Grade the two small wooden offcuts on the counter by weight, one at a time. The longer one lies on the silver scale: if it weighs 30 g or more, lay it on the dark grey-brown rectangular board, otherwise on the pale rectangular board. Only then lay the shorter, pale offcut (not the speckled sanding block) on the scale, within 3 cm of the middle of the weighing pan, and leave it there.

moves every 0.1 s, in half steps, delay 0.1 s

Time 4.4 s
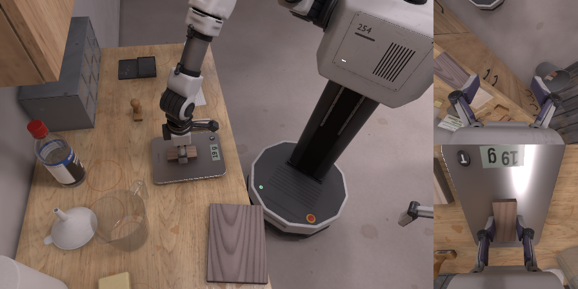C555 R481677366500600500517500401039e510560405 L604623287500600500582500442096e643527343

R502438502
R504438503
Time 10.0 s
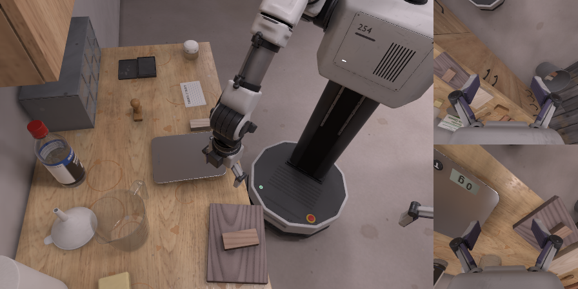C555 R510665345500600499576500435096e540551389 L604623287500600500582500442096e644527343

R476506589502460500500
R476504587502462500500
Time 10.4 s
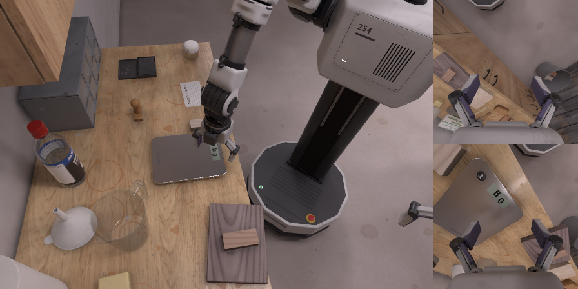C555 R505666363501600499591499459096e530546400 L604623287500600500582500442096e644527343

R476506587502462502500
R476506587504462503500
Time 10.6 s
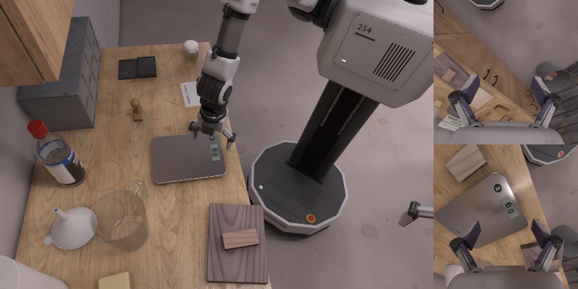C555 R502667372501600499596499473096e523544407 L604623287500600500582500442096e644527343

R477504585504460503500
R477504583502462500500
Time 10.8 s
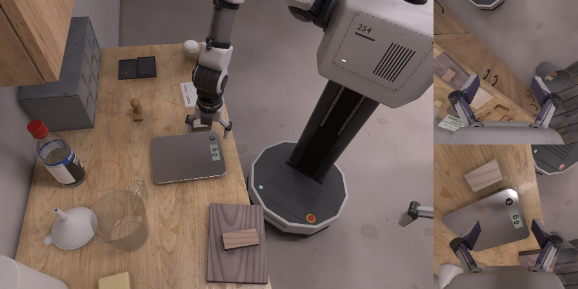C555 R500668380500600499599500486096e517544415 L604623287500600500582500442096e644527343

R478504579502464500500
R482504568502470502500
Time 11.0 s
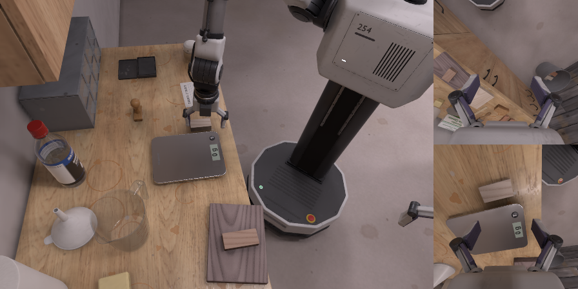C555 R497668389501600499600499500096e510544425 L604623287500600500582500442096e644527343

R487504550502478502500
R495502530504488503500
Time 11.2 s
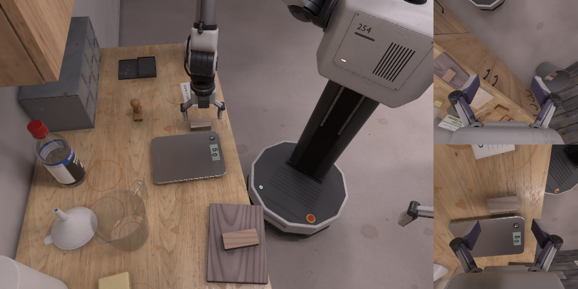C555 R495669396501600499599499512096e504546435 L604623287500600500582500442096e644527343

hold
hold
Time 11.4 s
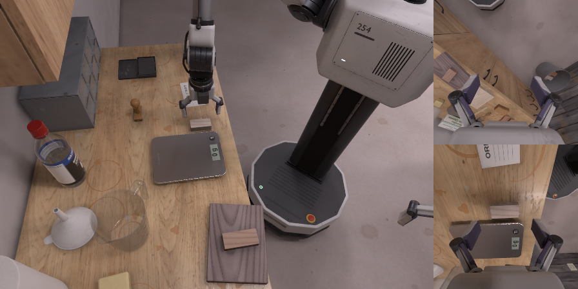C555 R494669399501600499599499517096e502547439 L604622288500600500582500442096e643527343

hold
hold
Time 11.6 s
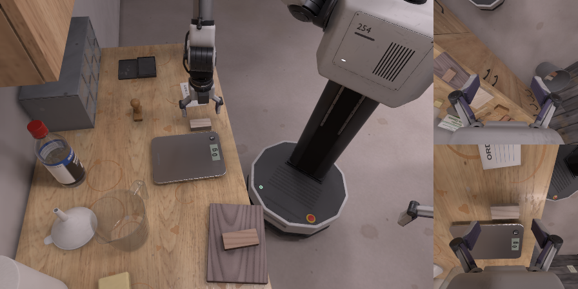C555 R494669399500600500599500517096e502546439 L604623287500600500582500442096e643527343

hold
R500516502
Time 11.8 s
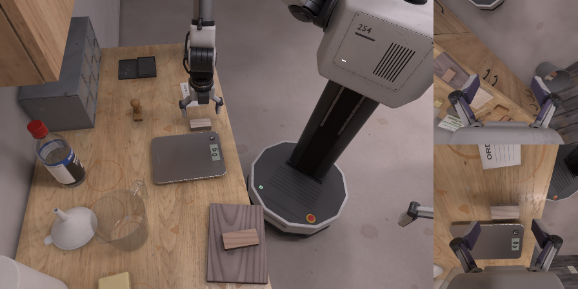C555 R494669399500600500599500517096e502546439 L604623287500600500582500442096e643527343

R500536502
R500550500
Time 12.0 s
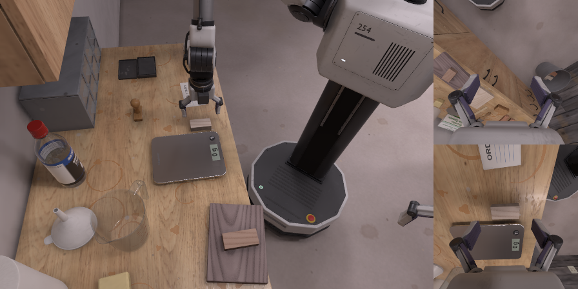C555 R494670399500600500599500517096e502547438 L604623287500600500582500442096e643527343

R500552498
R502544500
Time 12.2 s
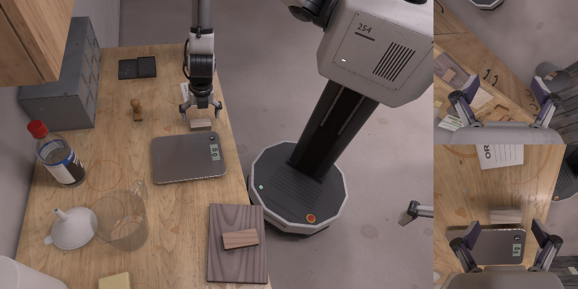C555 R494675399500600500599500517096e500551435 L604623287500600500582500442096e643527343

R504532503
R504514503
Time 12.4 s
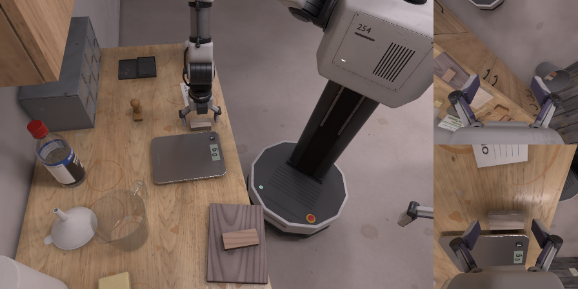C555 R493681399500600501599500517096e499554431 L604623287500600500582500442096e643527343

hold
hold
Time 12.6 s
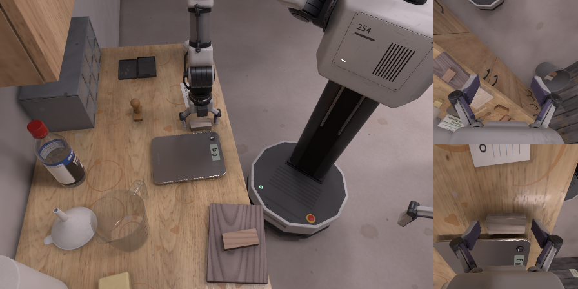C555 R493683399500600500599500517096e498556430 L604623287500600500582500442096e643527343

R502498500500500500464
hold
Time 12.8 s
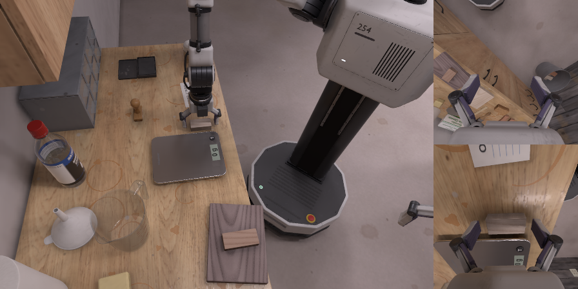C555 R493683399500600500599500517096e498556430 L604623287500600500582500442096e643527343

hold
R504498503
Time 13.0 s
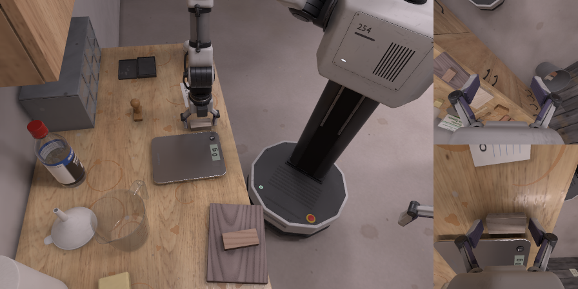C555 R493683399500600500599500517077e498556430 L604623287500600500582500442096e643527343

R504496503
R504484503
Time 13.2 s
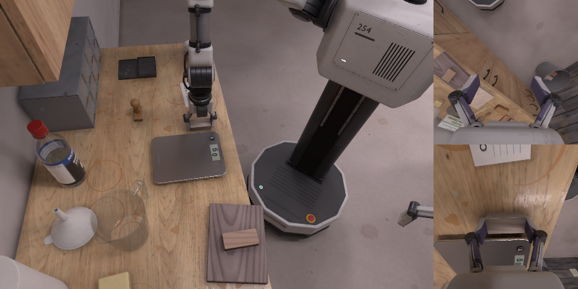C555 R493683399500600500599500517069e498556430 L604623287500600500582500442096e643527343

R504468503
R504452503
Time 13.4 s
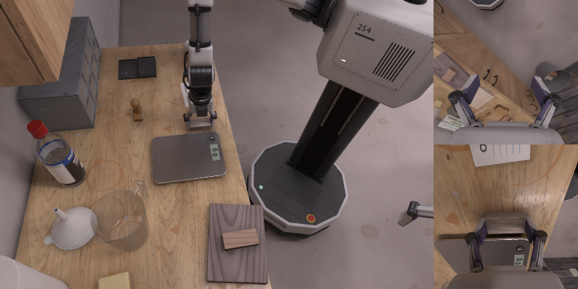C555 R493682399500600500599500517069e499555431 L604623287500600500582500442096e643527343

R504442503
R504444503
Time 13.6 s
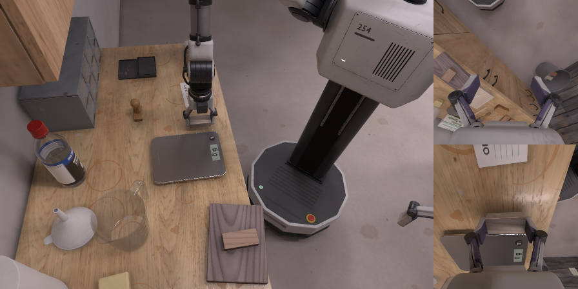C555 R493677399500600500599500517070e500552434 L604623287500600500582500442096e643527343

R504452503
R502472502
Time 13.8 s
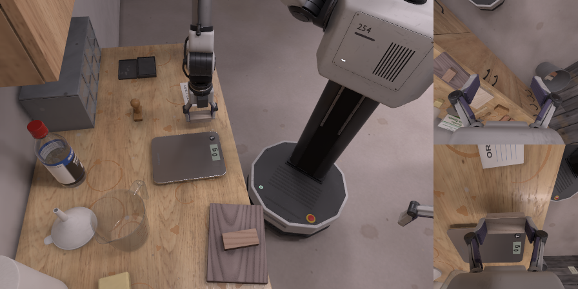C555 R493671399500600500599500517070e501548437 L604623287500600500582500442096e643527343

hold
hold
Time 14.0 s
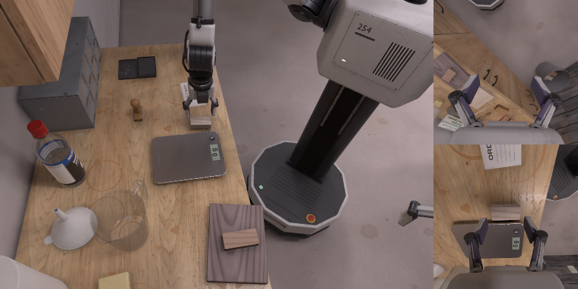C555 R493668399500600500599500517070e502546439 L604623287500600500582500442096e643527343

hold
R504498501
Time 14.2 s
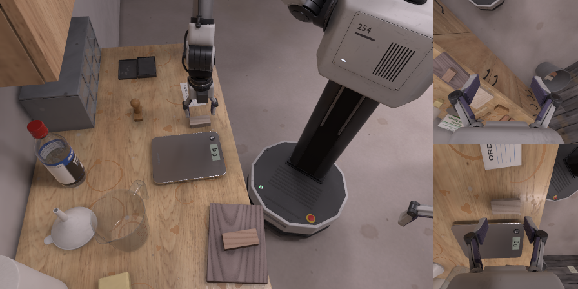C555 R493668399500600500599500517070e502546439 L604623287500600500582500442096e643527343

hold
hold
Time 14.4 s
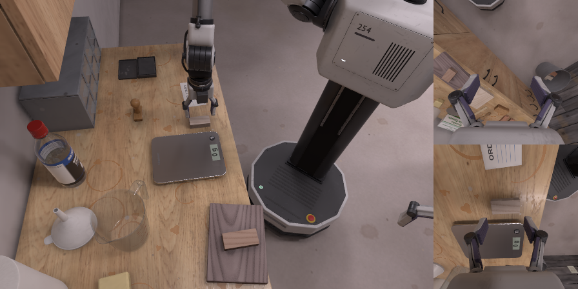C555 R493668399500600500599500517068e502546439 L604623287500600500582500442096e643527343

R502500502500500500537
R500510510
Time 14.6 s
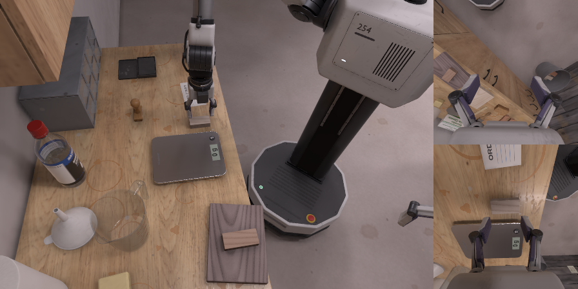C555 R493668399500600500599500517060e503546439 L604623287500600500582500442096e643527343

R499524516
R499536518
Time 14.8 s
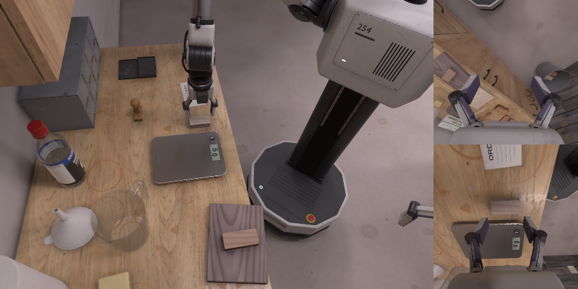C555 R493669400500600501599500517079e502547439 L604623287500600500582500442096e643527343

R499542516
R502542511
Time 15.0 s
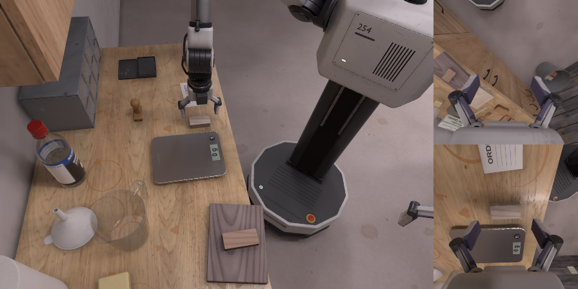C555 R493672401500600500599500517096e500549440 L604623287500600500582500442096e643527343

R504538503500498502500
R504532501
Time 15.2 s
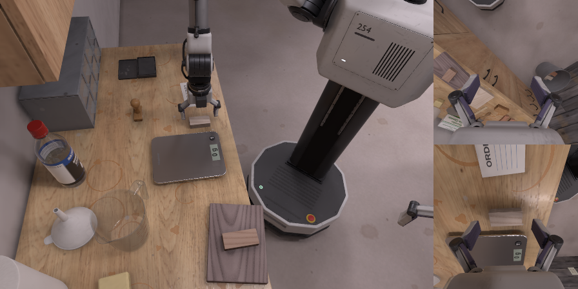C555 R493677402501600500599499517096e497553439 L604623287500600500582500442096e643527343

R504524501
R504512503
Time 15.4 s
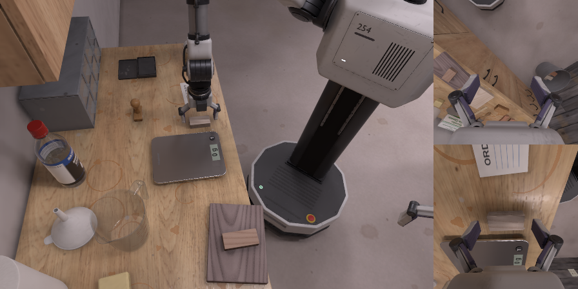C555 R493682402500600501598500518096e496556435 L604623287500600500582500442096e643527343

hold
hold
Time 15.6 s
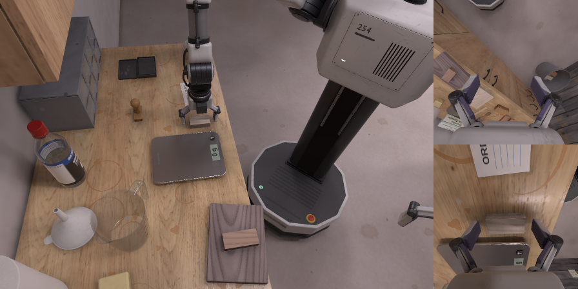C555 R493683402500600500598500518096e496556435 L604623287500600500582500442096e643527343

R504498503500500500464
hold
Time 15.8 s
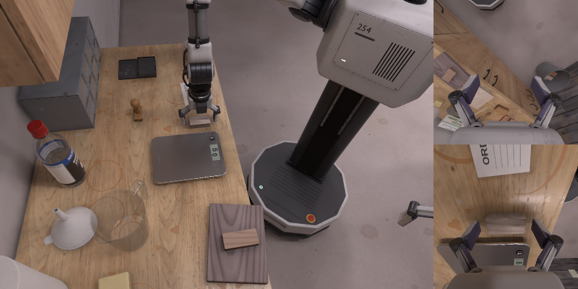C555 R493683402500600500598500518096e496556435 L604623287500600500582500442096e643527343

hold
hold
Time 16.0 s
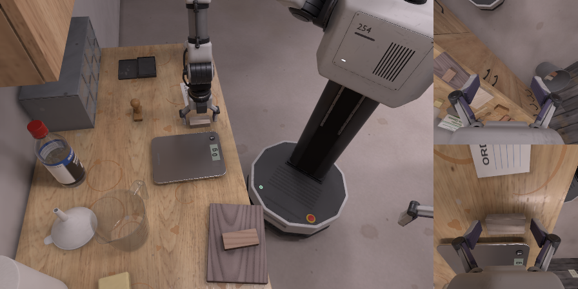C555 R493683402500600500598500518084e496557435 L604623287500600500582500442096e643527343

hold
hold
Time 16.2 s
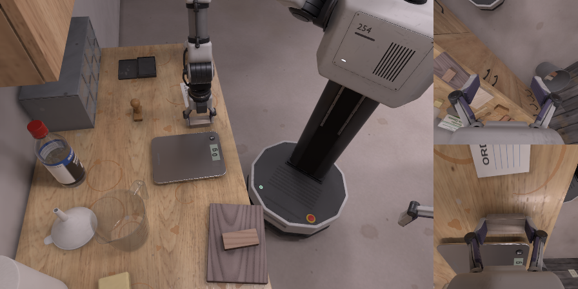C555 R493683402500600500598500518069e496556435 L604623287500600500582500442096e643527343

R502498500
R502484500
R504468503
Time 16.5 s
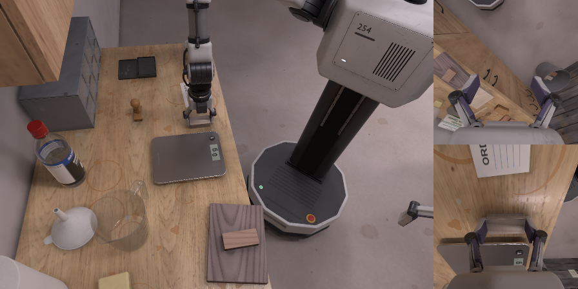C555 R493683402500600500598500518069e496556435 L604623287500600500582500442096e643527343

R504452503
R504442503
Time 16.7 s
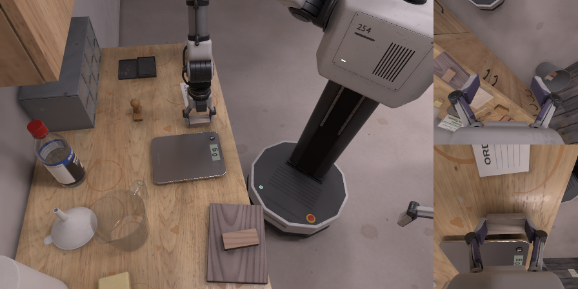C555 R493680402500600500598500518069e497554437 L604623287500600500582500442096e643527343

R504442503
R504452503
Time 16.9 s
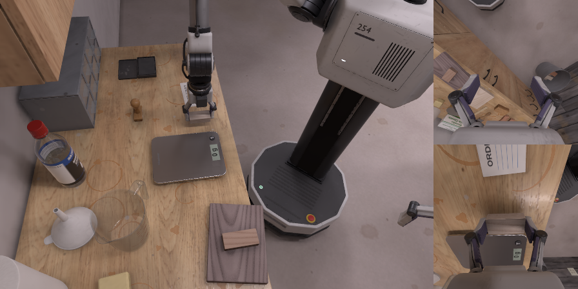C555 R493674402500600500598500518069e498551441 L604623287500600500582500442096e643527343

R504474501
R502490500
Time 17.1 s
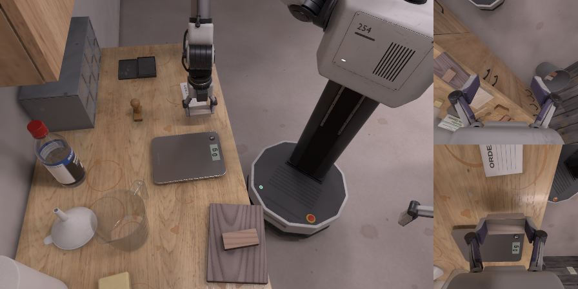C555 R493669402500600500598500518069e500548444 L604623287500600500582500442096e643527343

hold
hold
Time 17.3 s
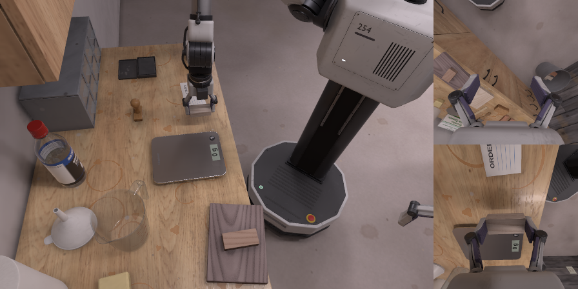C555 R493668402500600500598500518069e500547444 L604623287500600500582500442096e643527343

hold
hold
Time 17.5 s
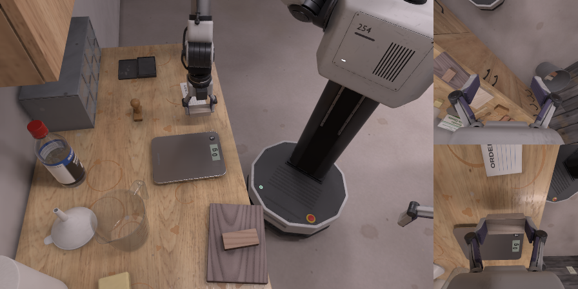C555 R493668402500600500598500518069e500547444 L604623287500600500582500442096e643527343

R506496501
hold
R504498499
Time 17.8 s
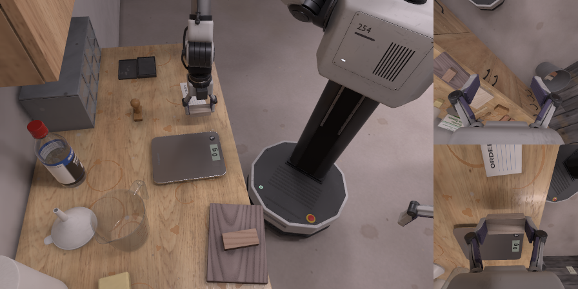C555 R493668402500600500598500518069e500547444 L604623287500600500582500442096e643527343

hold
hold
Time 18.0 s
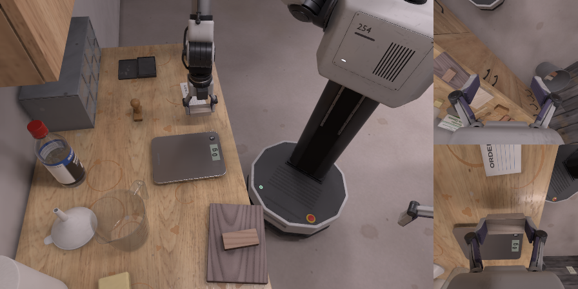C555 R493668402500600500598500518069e501547444 L604623287500600500582500442096e643527343

hold
R495498481500502500500
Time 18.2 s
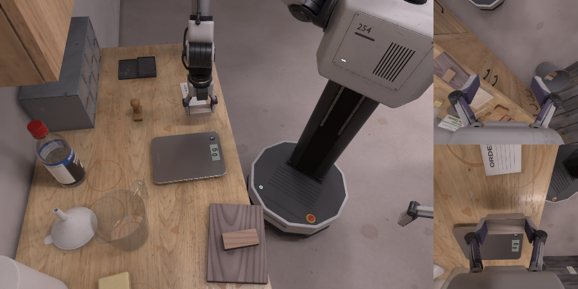C555 R493668402500600500598500518069e501547444 L604623287500600500582500442096e643527343

R485498457
R476500429500502500500
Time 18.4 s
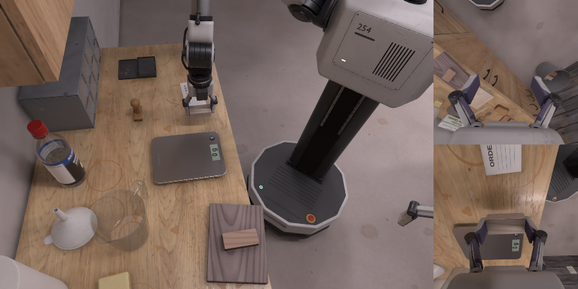C555 R492668401500600500599500517069e501546442 L604623288500600500582500442096e643527343

R467500409498502500500
R463500398498504502500
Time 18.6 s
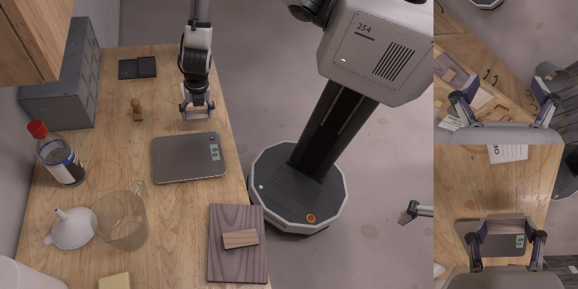C555 R490668394500600501599500516069e504546432 L604623288500600500582500442096e643527343

R462502396
R468518407496504501500
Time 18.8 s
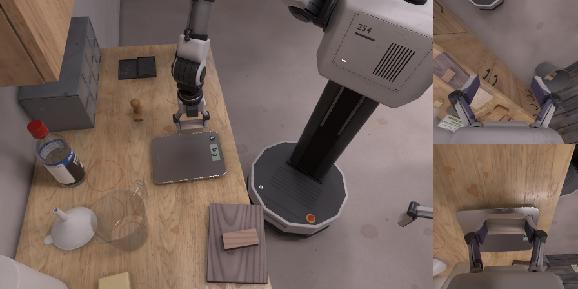C555 R486668383500600502599500515069e508548422 L604623287500600500582500442096e643527343

R475534424
R483544456
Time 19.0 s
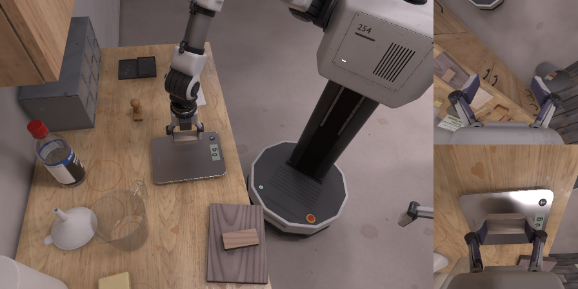C555 R482671371500600501599500514069e510556409 L604623287500600500582500442096e643527343

R493542482
R500528500
